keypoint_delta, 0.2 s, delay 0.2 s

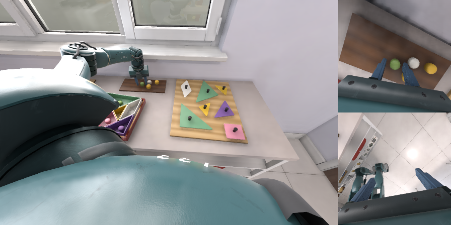R 461 217 -126, 0 100 0, 77 0 -64, 110. L -180 495 670, -3 99 17, 99 0 14, 44. Base. Head 40 50. Camera 527, 0 77 64, 100 0 0

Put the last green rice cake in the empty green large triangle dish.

L500500500496500499505500501
